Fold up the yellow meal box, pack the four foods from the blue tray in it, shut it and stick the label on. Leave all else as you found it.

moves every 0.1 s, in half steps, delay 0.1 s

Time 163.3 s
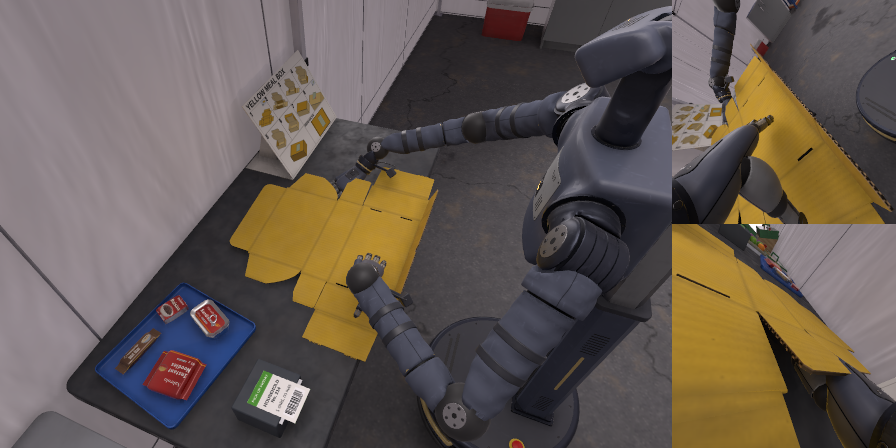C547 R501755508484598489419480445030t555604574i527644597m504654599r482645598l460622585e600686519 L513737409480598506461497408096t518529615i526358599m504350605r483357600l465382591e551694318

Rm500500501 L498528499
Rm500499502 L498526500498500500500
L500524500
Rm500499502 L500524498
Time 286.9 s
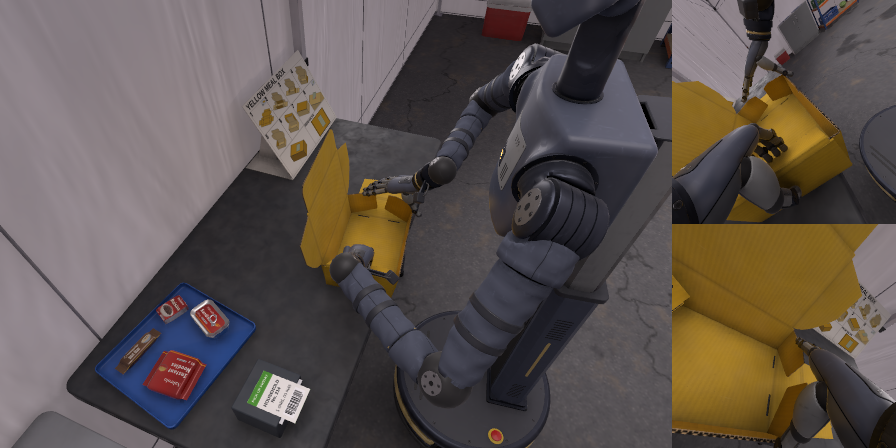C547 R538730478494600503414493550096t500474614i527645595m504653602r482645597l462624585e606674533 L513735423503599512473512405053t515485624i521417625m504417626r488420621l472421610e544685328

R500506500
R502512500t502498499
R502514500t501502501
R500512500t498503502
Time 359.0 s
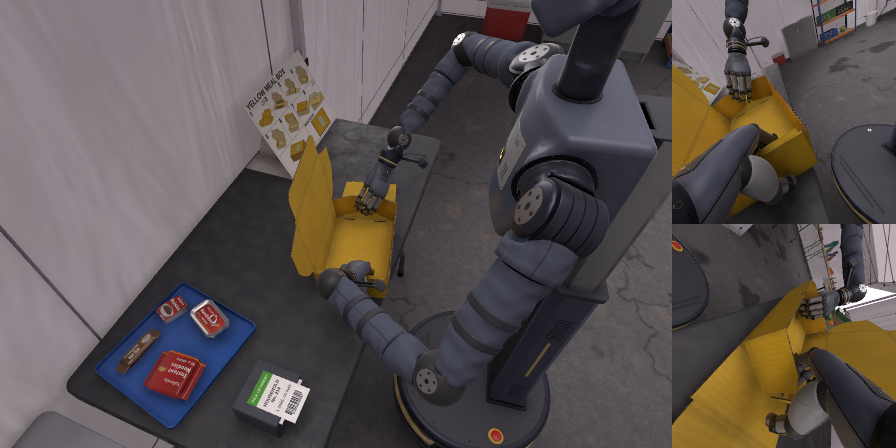C547 R519736491455589508484501401056t515511624i521582625m504583625r488583622l473585609e589641548 L515741414526596503478509403023t514472624i521433624m504434625r488435621l472435609e542684329

Li500498501m500497501l501497500
Lt501500500i500502501m500502501
Lt500500501
Li501500500m500501500
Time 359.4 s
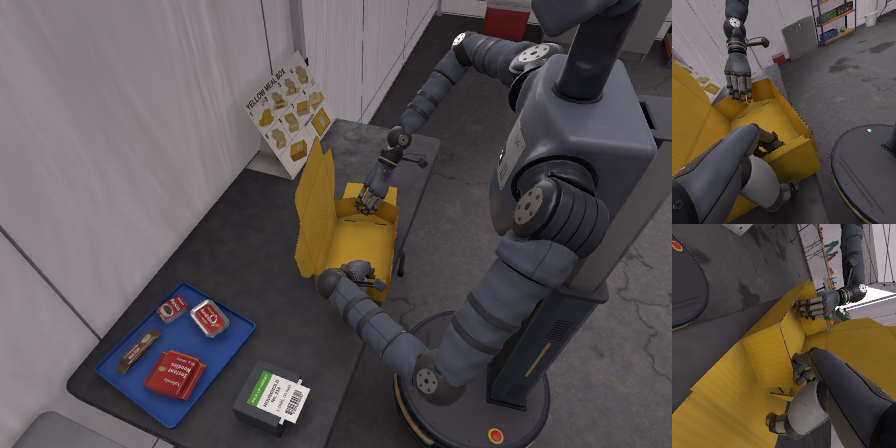C547 R519736491455589508484501401056t515511624i521582625m504583625r488583622l473585609e589641548 L515741414527596503478509403031t515477624i521430625m504431626r488432621l473430609e542684329

Lt500494499i500502499m500501499l500503500
Lt501487497i500505498m500503498r500501500
Lt501482495i499508498m500505498r500502500
L502498500t501484496i500508499m500505499
L503498497t501491498i500507499m500504499r500502500
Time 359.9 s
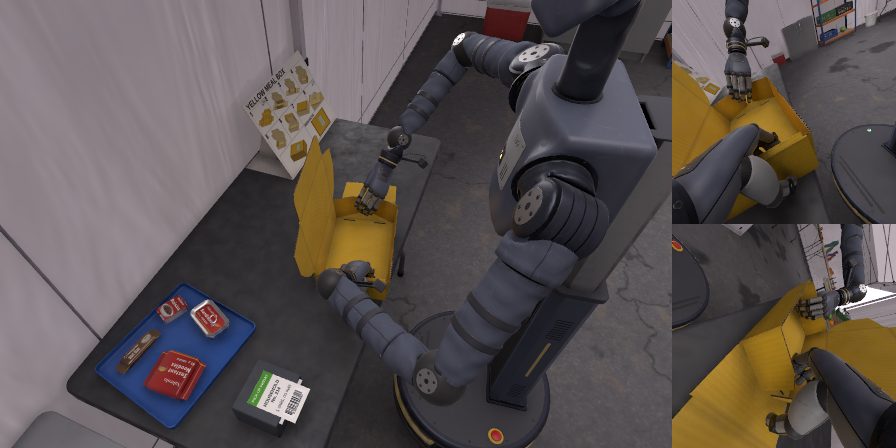C547 R519736491455589508484501401056t515511624i521582625m504583625r488583622l473585609e589641548 L515741414527596503477509403021t516469623i521433624m504432624r488432621l472433609e542684329

Lt500496500i500507499m500503500l500502500
Lt500500501i500504500l500504500
L500498500t499503501i500502500
Ll500503500
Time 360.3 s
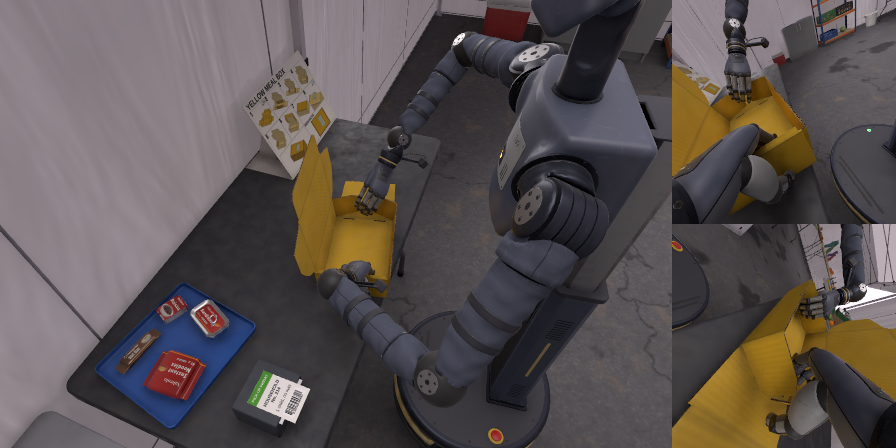C547 R519736491455589508484501401056t515511624i521582625m504583625r488583622l473585609e589641548 L516741413527596503478509403013t516464622i521437624m504436624r488434621l472435609e542684328

Lt500503501i500501500m500501501l500502500
Lt500502501
L502500500t500499500i500502499m500501500
L502502500504498499500t501491498i500505499m500503499r500501500
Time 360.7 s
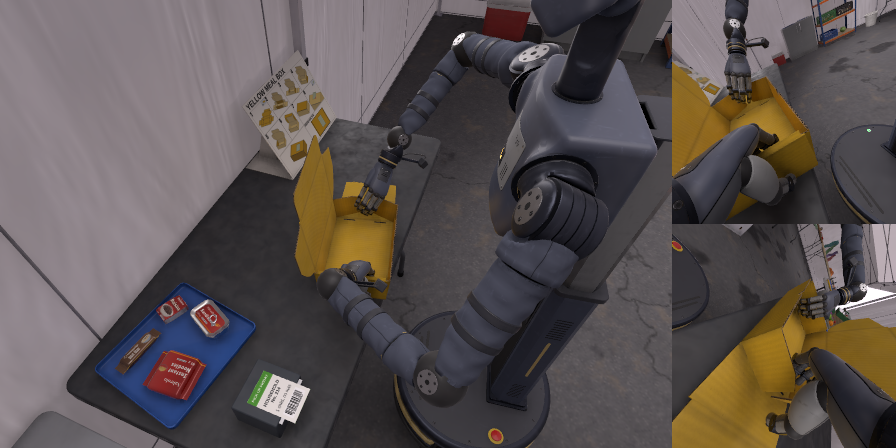C547 R519736491455589508484501401056t515511624i521582625m504583625r488583622l473585609e589641548 L516741413527596503478509403018t515470624i521436625m504437625r488434621l472438609e542684328

L503502497510494500500t502483495i500508498m500504498r500502500
L505500497513494501500
L505500497511494501500t501488496i499509497m500504499l500502500
L504500499510494500500t500493498m500503500r500502500
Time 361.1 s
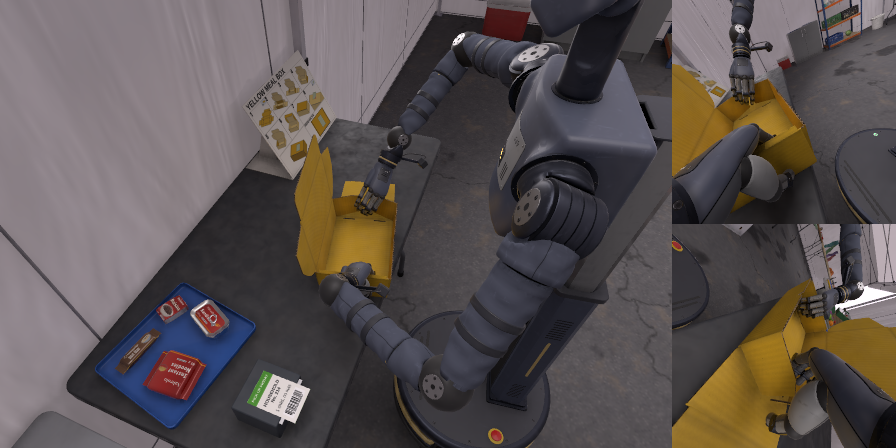C547 R519736491455589508484501401056t515511624i521582625m504583625r488583622l473585609e589641548 L516741413526596509480515403006t516461622i521440624m504440624r488436621l472438609e544684326

L502500500510496500500t500492498i499509497m500504499
L502502500
L502500500502498500500t501490497i500509497m500503499r500502500
Li500509497m500503499
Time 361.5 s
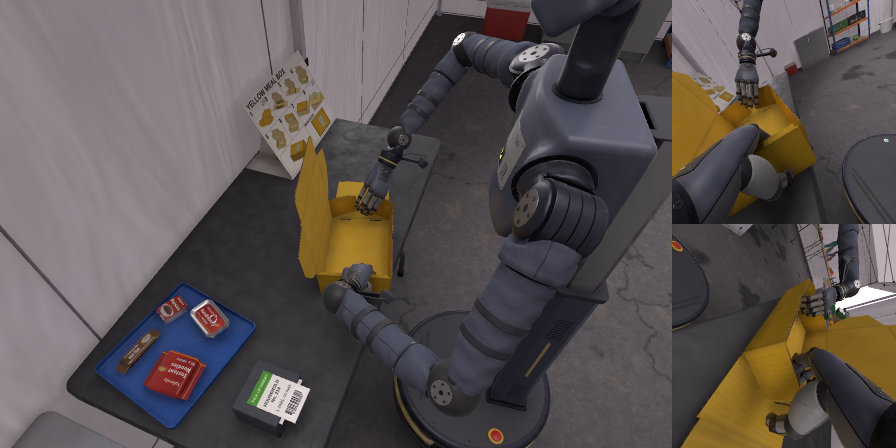C547 R519736491455589508484501401056t515511624i521582625m504583625r488583622l473585609e589641548 L517741413526595516483521404005t515461623i521441624m504442624r488438621l472440609e547685325

L500500498
Li499510497m500504499r500502499
hold
L500500500
hold
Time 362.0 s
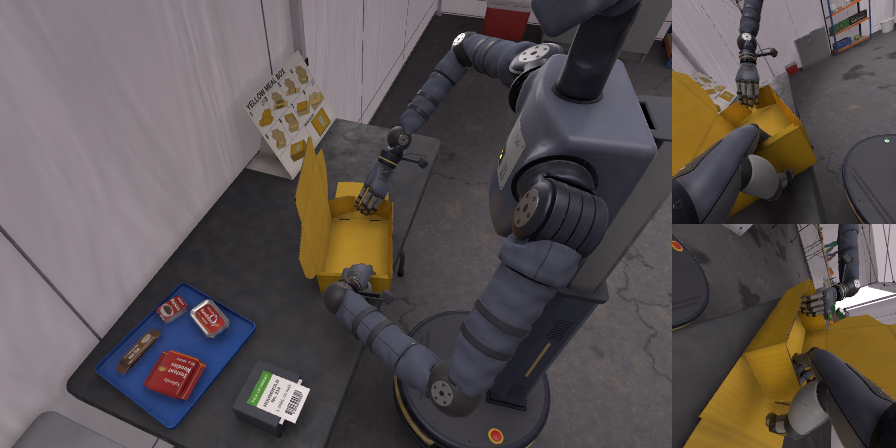C547 R519736491455589508484501401056t515511624i521582625m504583625r488583622l473585609e589641548 L517741413526595516484521404005t515461623i520441625m504442624r488441621l472440609e547685324

Lt501488496m500504498
hold
hold
hold
L500500502
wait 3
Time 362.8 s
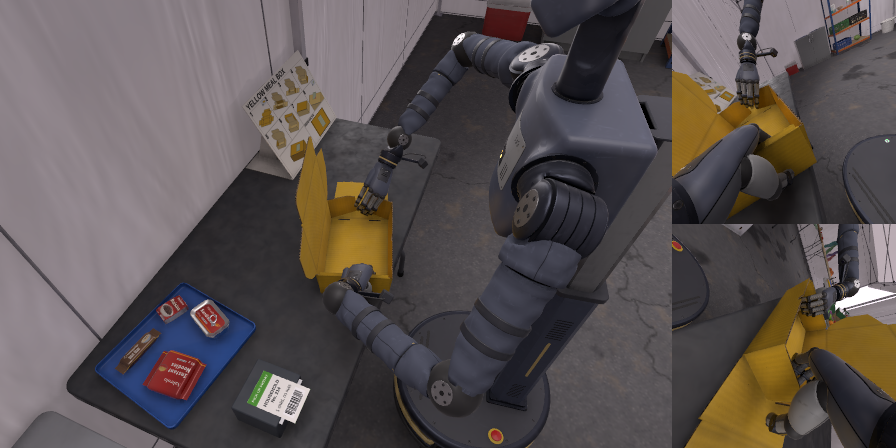C547 R519736491455589508484501401056t515511624i521582625m504583625r488583622l473585609e589641548 L517741413526595516484521404004t515461623i520441625m504443624r488441620l472440609e547685325

L500502500t500489496i500510496m501505498
L500508500
L502514500
L502516500
L502520500
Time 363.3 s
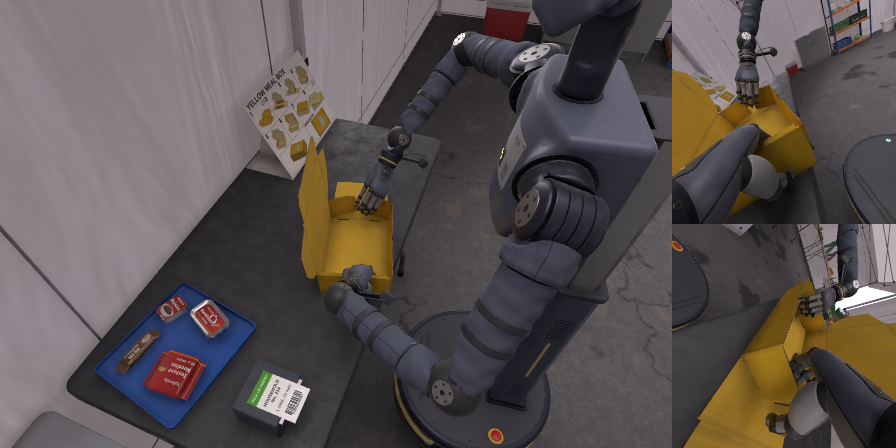C547 R519736491454589508484501401056t515511624i521582625m504583625r488583622l473585609e589641548 L517742414525595517484521404004t515461623i520442624m505443624r488441620l472440609e548685325

L502526500
L502530500t501486495i500508498m500503499
L502534500
L502538500
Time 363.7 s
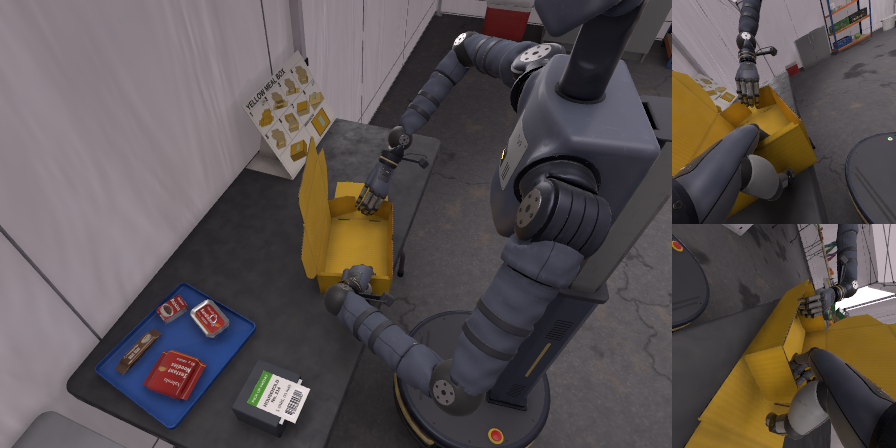C547 R519736490454589508484501401056t515511624i521582625m504583625r488583622l473585609e589641548 L517743414524596517483522404004t517461623i521442625m505443624r488441620l472440609e548685325

L504538499
L506538499
L506540499
L506540499
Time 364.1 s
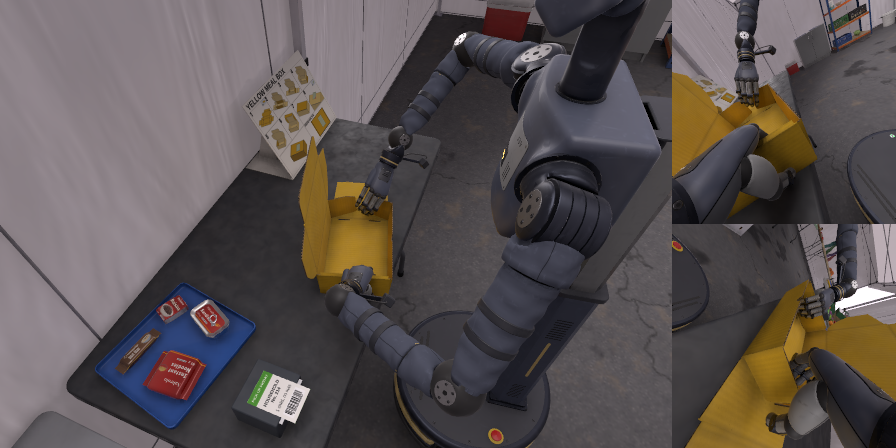C547 R519736490454589508484501401056t515511624i521582625m504583625r488583622l473585609e589641548 L516743414522596518483522404004t518461623i521442625m504443624r488441620l471440609e548685325

L506540499
L506542499
hold
hold
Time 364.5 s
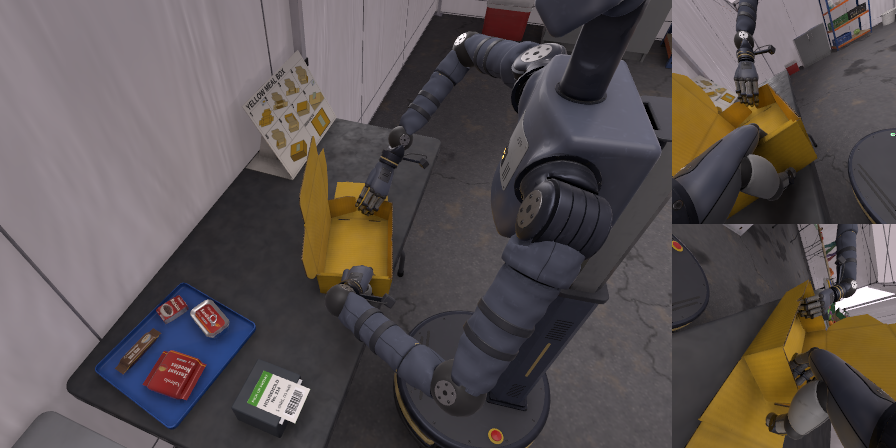C547 R519736490454589508484501401056t515511624i521582625m504583625r488583622l473585609e589641548 L516744414521596518482522404004t519461623i521442625m504443624r488441620l471440609e548686325

L506542499
hold
hold
hold
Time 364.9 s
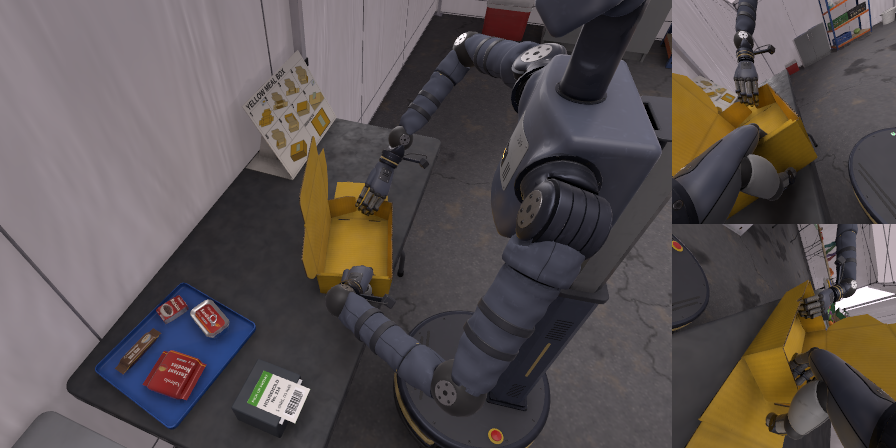C547 R519736490454589508484501401056t515511624i521582625m504583625r488583622l473585609e589641548 L516744414520596518482522404004t519461623i521442625m504443624r488441621l471440609e548686325

Lt498489496i500506497r500499501
L507542494t497492497i500505498m500502499
L506542492t497493498i500504499m500501500
Lt497495499i499504499
L506544492i499503499r500501500
Lt497495499
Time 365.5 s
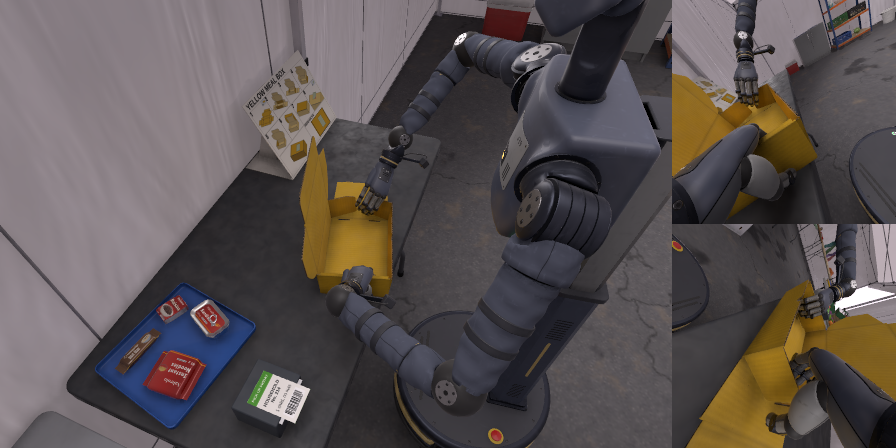C547 R519736491454589508484501401056t515511624i521582625m504583625r488583622l473585609e589641548 L516744414520596518482522404005t519462623i521441625m504443625r488440621l471441609e548686325

Lt497496499m500501500
L508544492
L508546492
hold
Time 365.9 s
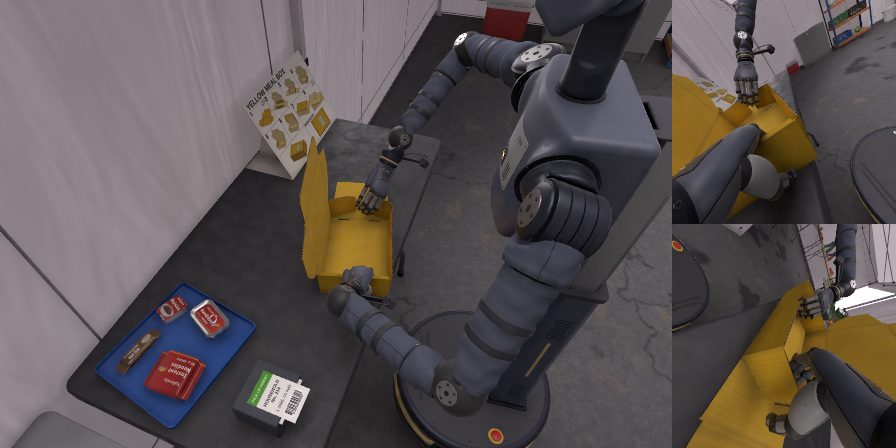C547 R519736491454589508484501401056t515511624i521582625m504583625r488583622l473585609e589641548 L516744414519596519482522404005t519463623i521441625m504443625r488441621l471441609e549686325

Ll502499500
Lt497496499i500502500
hold
L508546492
hold
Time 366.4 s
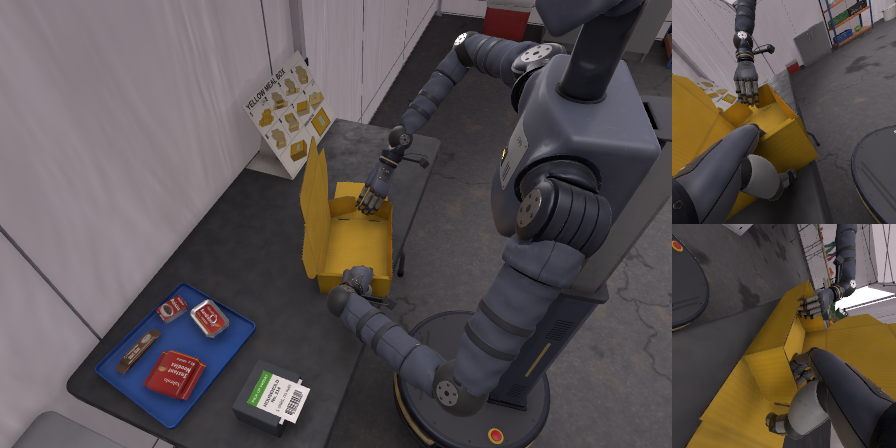C547 R519736491454589508484501401056t515511624i521582625m504583625r488583622l473585609e589641548 L516744414518596519482522404006t519463624i521442625m504443625r488441621l471440609e549686325

Ll502499500
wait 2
L508548490
Ll502499500
hold
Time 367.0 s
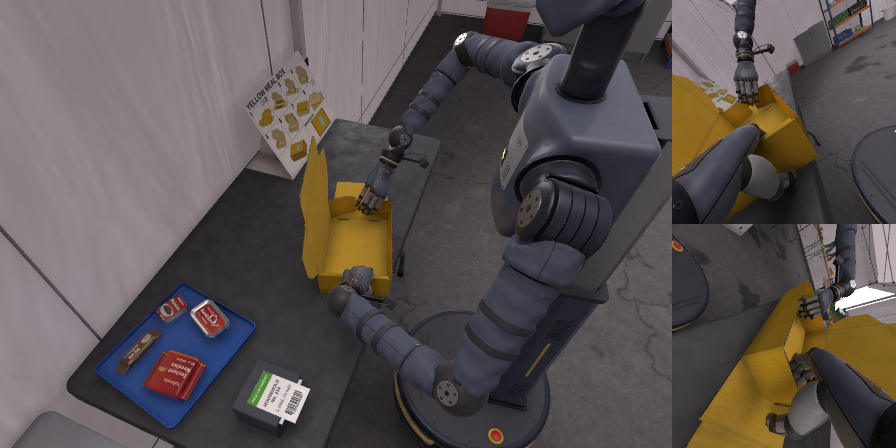C547 R519736491454589508484501401056t515511624i521582625m504583625r488583622l473585609e589641548 L516744414518597519482522404006t519463624i521442625m504443625r488441621l471439609e549686325

hold
L510546489t497493498i500503499r500501500
Lt498487496i500506498m500502499
L508544492t498484494i500508497m500503498r500502499
Lm500504498
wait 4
R495502497500502498500t500506500i500495500m500495500r500495500l500495500
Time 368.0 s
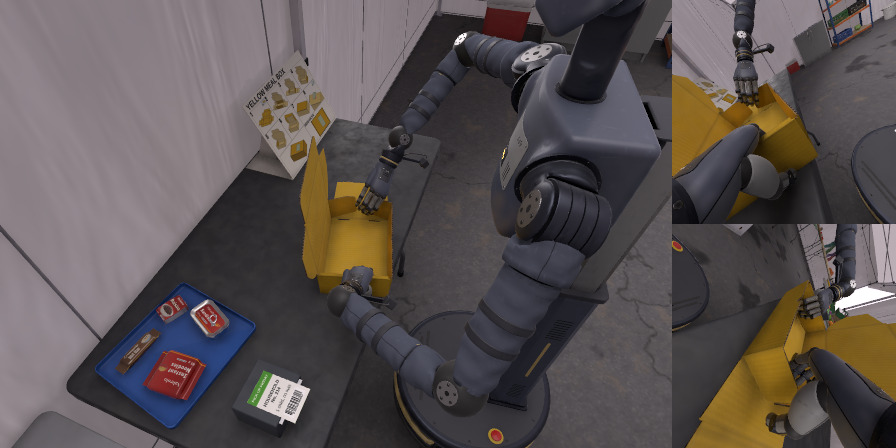C547 R519736491454589508484501401056t515511624i521582625m504583625r488583622l473585609e589641548 L516744414518597519482522404004t519462623i521442625m504444624r488443620l471439609e549686325

R496502493499504496500
R496502491499504494500i500495500r500495500l500495500
R495502489499504494500t500504500i500495500m500495500r500495500l500495500
R495502489497504497500t500504500i500495500m500495500r500495500l500495500
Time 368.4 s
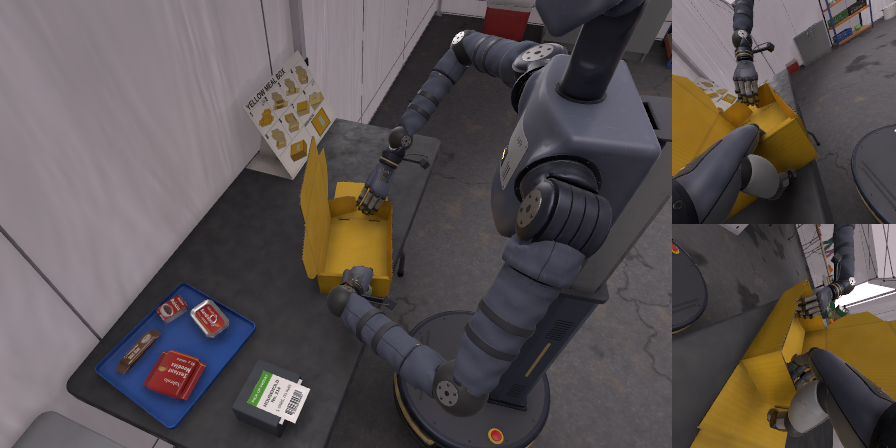C547 R520735489457590508481500402046t515517624i521577625m504578625r488577622l473580609e588640548 L516744414518597519482522404004t519462623i521442625m504444624r488443620l471439609e549686325

R496504493497504497500i500495500r500495500l500495500
R495504497t500504500i500495500m500495500r500495500l500495500
Rt500504500i500495500m500496500r500495500l500495500
Rt500504500i500495500m500496500r500495500l500495500
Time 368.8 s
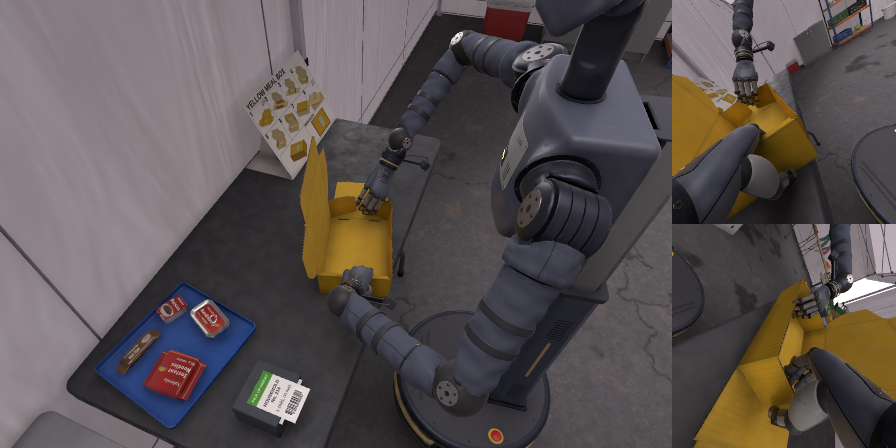C547 R520735488458590508479499402035t515521624i521570625m504572625r488571622l473573609e587640548 L516744414518597519482522404004t519462623i521442625m504444624r488443620l471439609e549686325

Rt500504500i500495500m500495500r500495500l500495500
Rt500504500i500495500r500495500l500495500
Rt500504500i500495500m500495500r500495500l500495500
Rt500505500i500495500m500495500r500495500l500495500
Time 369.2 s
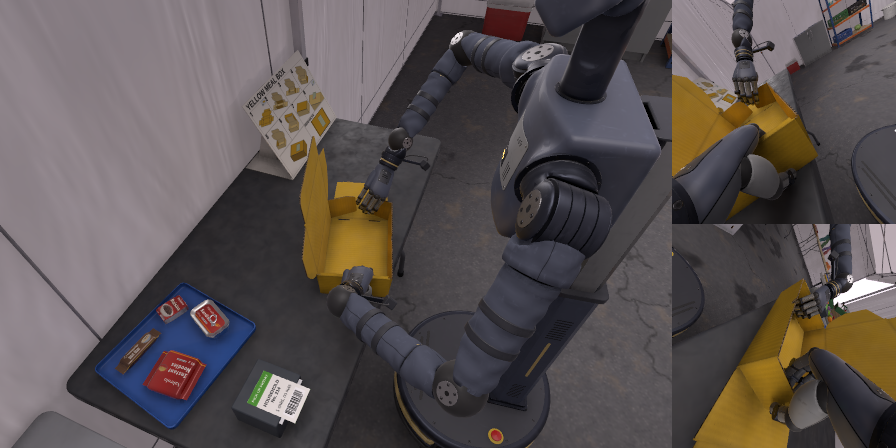C547 R520735488458590508479499402024t515526624i521564625m504566625r488564622l473566609e587640548 L516744414518597519482522404004t519462623i521442625m504444624r488443620l471439609e549686325

Rt500505500i500495500m500495500r500495500l500495500
Rt500505500i500495500m500495500r500495500l500495500
Rt500505500i500495500m500495500r500495500l500495500
Rt500505500i500495500m500495500r500495500l500495500
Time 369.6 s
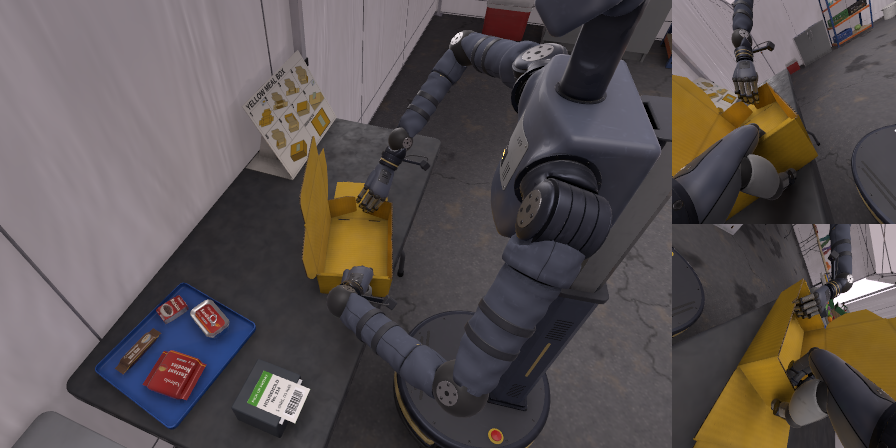C547 R520735488458590508479499402013t515531625i521558626m504560625r488559622l473561609e587640548 L516744414518597519482522404004t519462623i521442625m504444624r488443620l471439609e549686325

Rt500505500i500494500m500495500r500495500l500495500
R492504500t500506500i500494500m500495500r500495500l500495500
R490506500501500498500t500506500m500495500r500496500l500496500
Rt500503499i500497499m500499500r500496500l500496500
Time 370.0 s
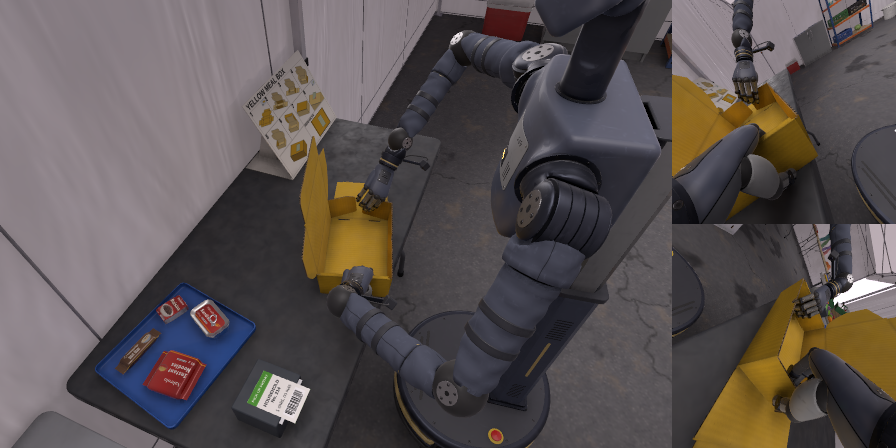C547 R519736488458591508479499402002t515536625i521553626m504554625r488553622l473554609e586640548 L516744414518597519482522404004t519462623i521442625m504444624r488443620l471439609e549686325

Rt501514494i499490496m501498498r500496500l500496500
Rt502525488i499484493m501495497
Rt503530485i499481491m501494496
Rm500494497
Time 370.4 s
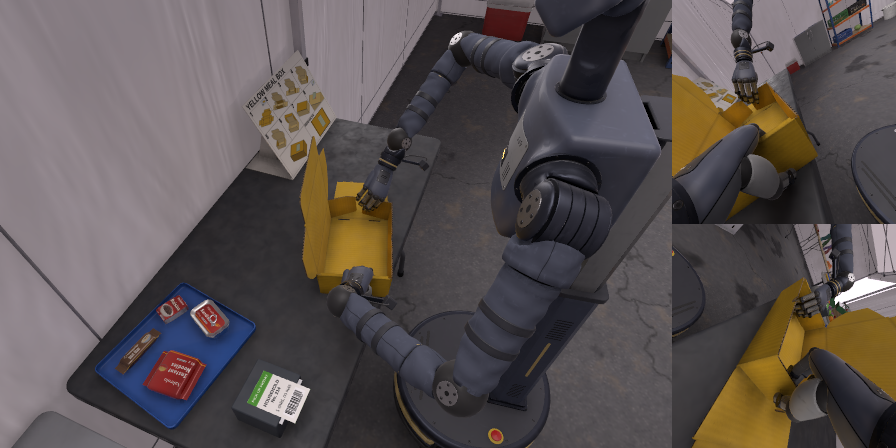C547 R519736488459591509479500402000t516540623i522552626m505552624r488548622l473550609e586640548 L516744414518597519482522404004t519462623i521442625m504444624r488443620l471439609e549686325

Ri497480490m500493497r500499500l500499500
hold
R492506500500500498500
R492508500499500496500
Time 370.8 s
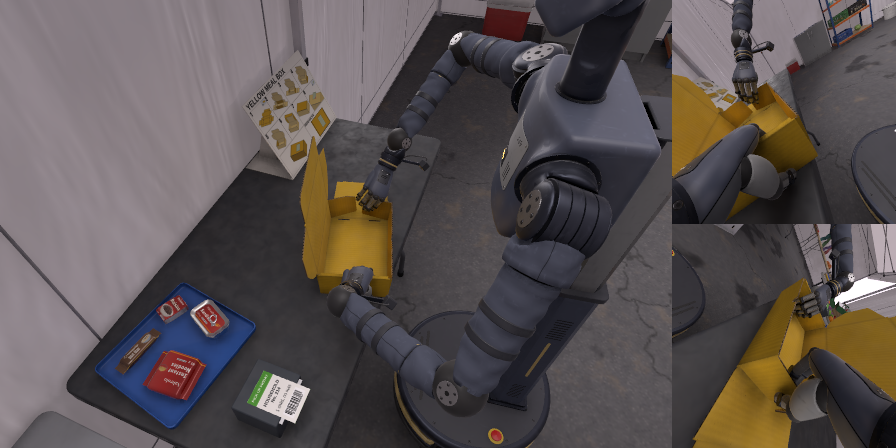C547 R519736488459591508479500402000t515540623i520552626m504552624r488548622l472549609e586640548 L516744414518597519482522404004t519462623i521442625m504444624r488443620l471439609e549686325

R490508500500500494500
R490510500500500494500
R489510499499500494500
R492510500499500494500
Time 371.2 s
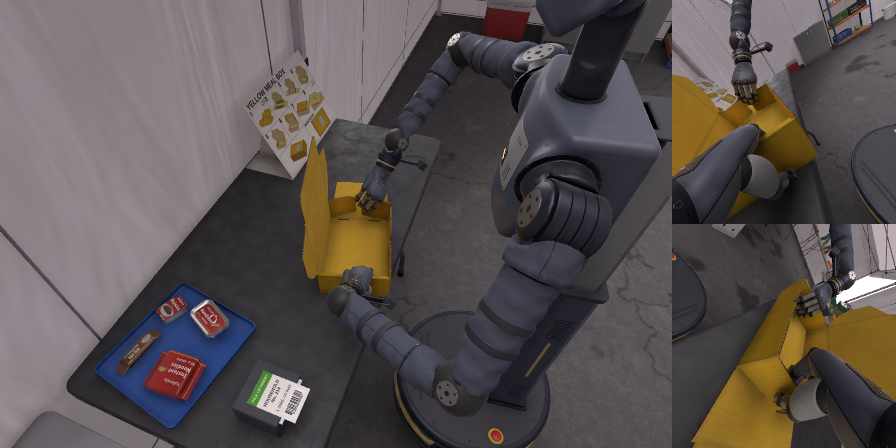C547 R518737487462592508479500402000t515540623i520552626m504552624r488547622l473549609e584641547 L516744414518597519482522404004t519462623i521442625m504444624r488443620l471439609e549686325

R492510500500500494500
hold
R494508501
hold
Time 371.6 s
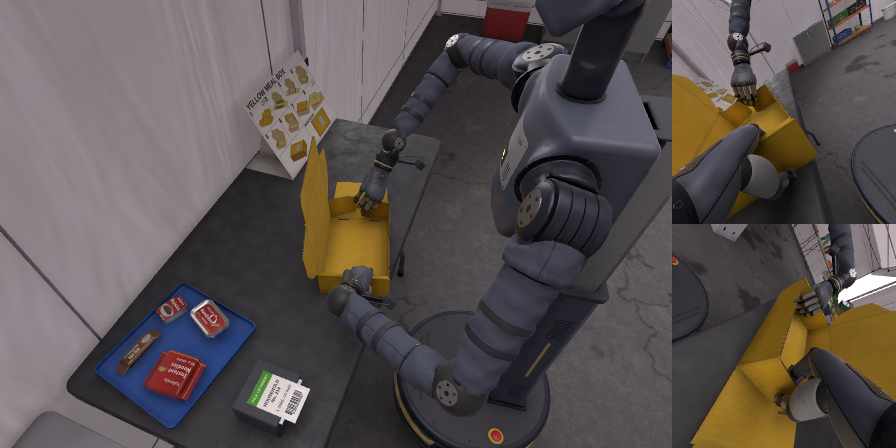C547 R518737487465593508479500402000t515540623i520552626m504552624r488548622l473549609e583641547 L516744414518597519482522404004t519462623i521442625m504444624r488443620l471439609e549686325

hold
Lt499483494i499509497
L508540492t500474488i499514494m500506497r500501500
L508538492t500472487i499515494m500507497
L508536492r500501500
L508534492r500502500
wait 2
Rt504527487m501492495r500499499
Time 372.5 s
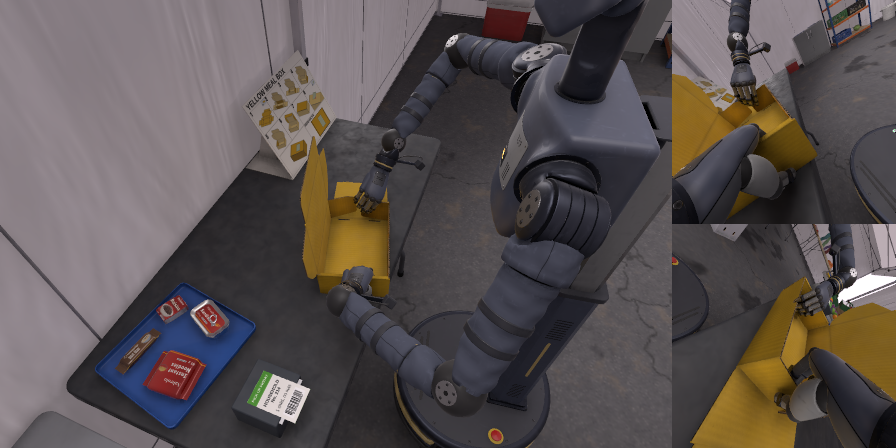C547 R518738487465593508479500402000t515540623i520552626m504552624r488547622l473549609e583641547 L516744414518597518482521404003t518461623i521442625m504444625r488444621l471439609e549686325

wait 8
L508532492
L508534492
hold
hold
Lt500483493i499509497m500504498l501500500
Lt500497499i500502500m500501500r500501500l501500500
Lt500501500i500499500m500499500r500499500l500499500
Lt500502500i500497500m500497500r500497500l500497500
Lt500503500i500496500m500496500r500495500l500496500
Lt499506500i500493500m500493500r500492500l502493500
Lt498516500i500488500m500487500r500491500l504487500
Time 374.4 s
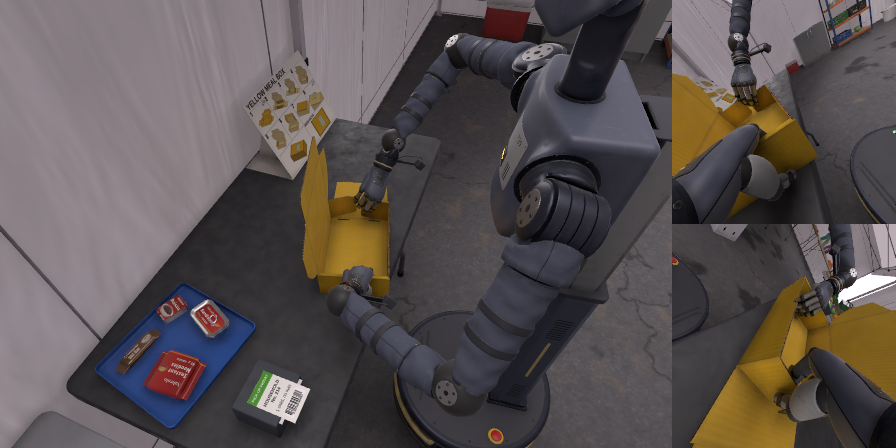C547 R518738487465593508479500402000t515540623i520552626m505552624r488547621l473549609e583641547 L516744414519596518482522404009t518464624i521439625m504441625r488442621l469437609e549686325

Lt498513500i500491500r500490501l505487500
Lt498509500r500491501l505487500
Lt498508501l504490499
Lt497508501l503495500
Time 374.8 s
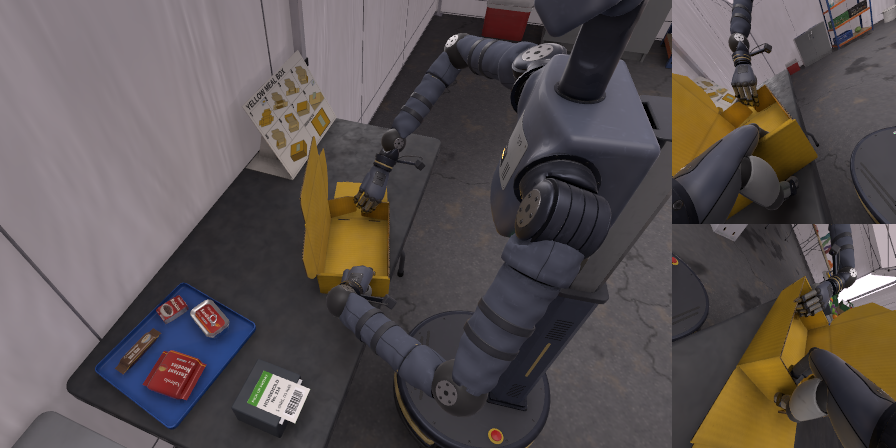C547 R518738487465593508479500402000t515540623i520552626m505552624r488547621l473549609e583641547 L516744414519596519482522404031t517474623i521428625m504428625r488429622l472421609e549686325

Lt497509502l500502500
L506534490t497509502l500505501
L506528490t497510502l500504500
L506522490t497511502
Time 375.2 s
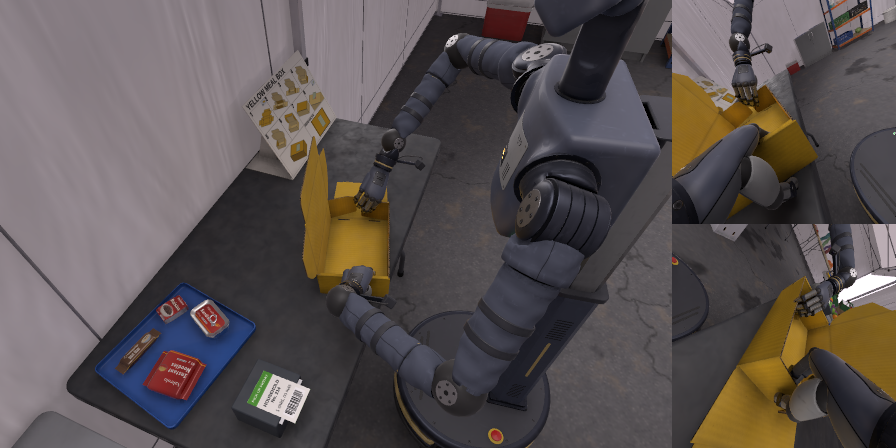C547 R518738487465593508479500402000t515540623i520552626m505552624r488547621l473549609e583641547 L516744414520596519483522404031t516475624i521428625m504428625r488427622l472421609e549686325

L504518491t497511501
L502514491t498511501
L502508493
L501502496
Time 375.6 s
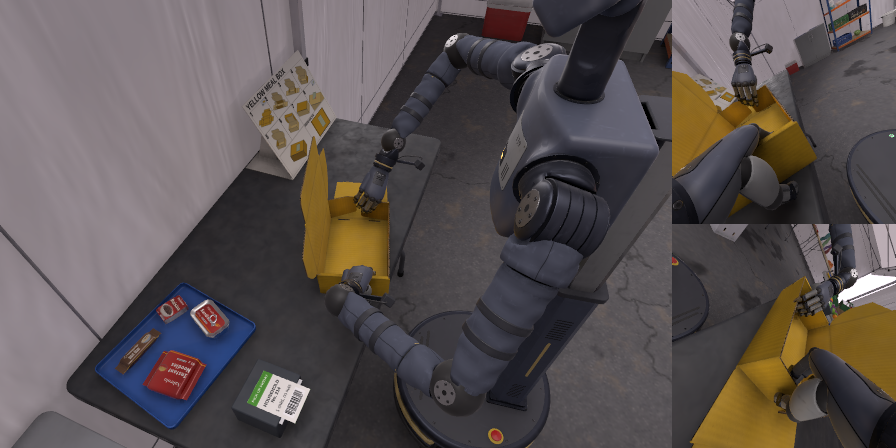C547 R518738487465593508479500402000t515540623i520552626m505552624r488547621l473549609e583641547 L516743414522596517483521404037t514480625i521428625m504428625r488427622l472423609e548685325

Rt504526488i499480490 L501498496t500504500
L500496498500500494500t501500500
L500498498t502494499
Lt502493499
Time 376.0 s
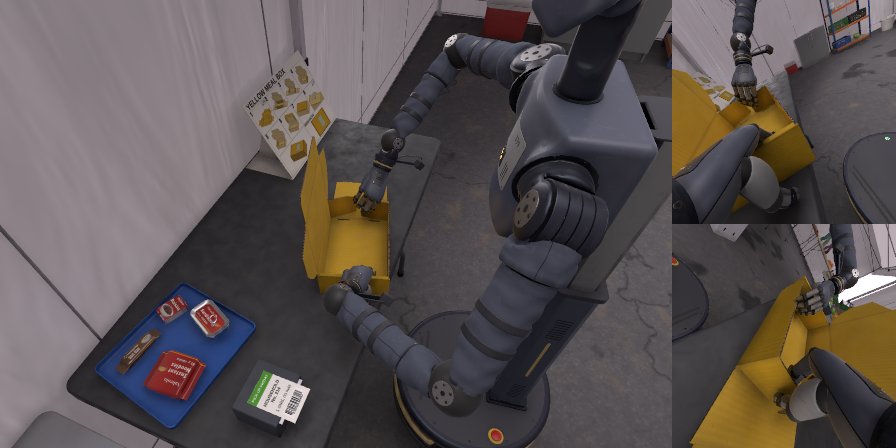C547 R518738487465593508479500402000t516540623i521552626m505552624r488547621l473549609e583641547 L517742413525595516483521404043t513486625i521428625m504428625r488427622l473423609e548685325

hold
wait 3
L498502500
L498504500
hold
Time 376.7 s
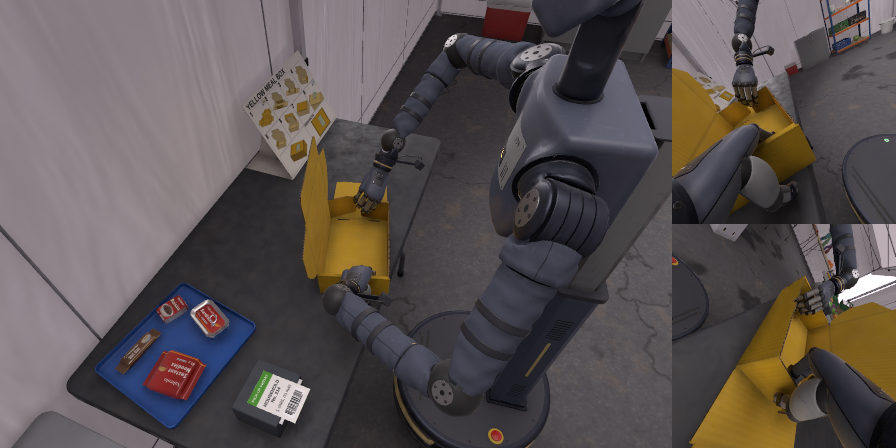C547 R518738487465593508479500402000t516540623i521552626m505552624r488547621l473549609e583641547 L517742413526595516483521404036t515479624i521428625m504428625r488427622l473423609e548685325

Ll500500501
hold
Lt500503500i500496500m500496500r500496500l500497500
L500490498500496502500t500505500i500493500m500494500r500494500l500494500
L501476498500492506500i500494500l500493499
L504470499500492510500
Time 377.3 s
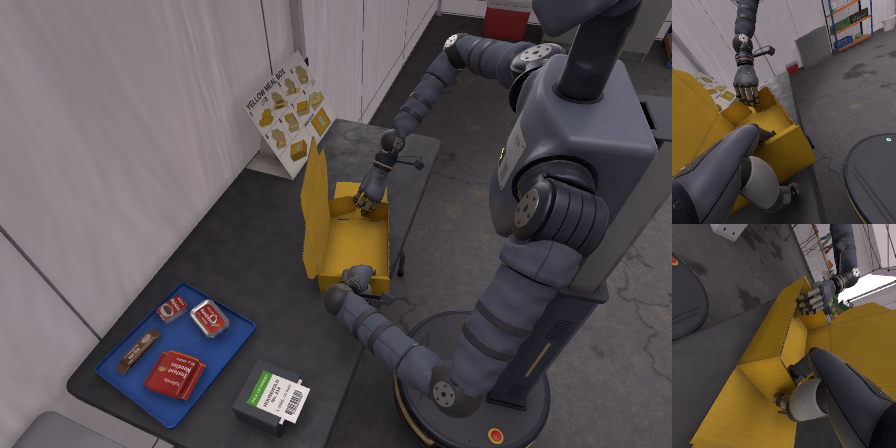C547 R518738487465593508479500402000t516540623i521552626m505552624r488547621l473549609e583641547 L517741413524596517485521403044t515482624i521423625m504424625r488423622l472418610e548685324

L504468499502492510500l500501500
L502468500502490510500l500503500
L502470500500492510500
L502480500501494506500l500502500
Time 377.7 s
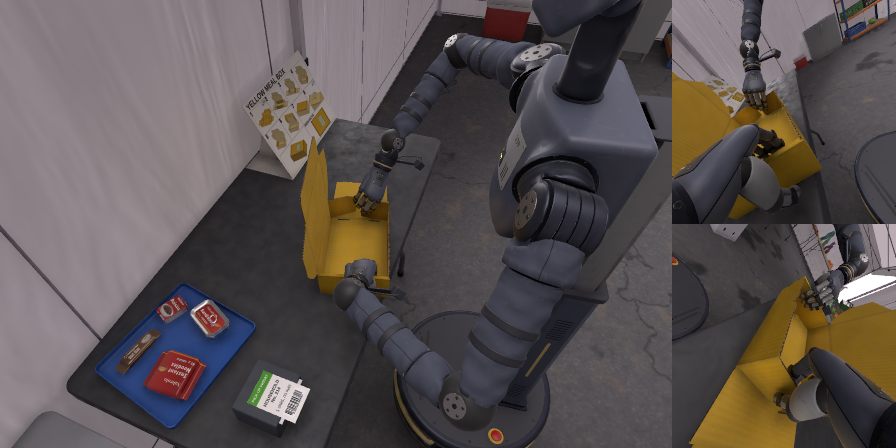C547 R518738487465593508479500402000t516540624i521552626m505552624r488547621l473549609e583641547 L517734412515597519490521403047t515484624i521422625m504422625r488422622l473418609e551683318

hold
L500500502500500500500
hold
hold
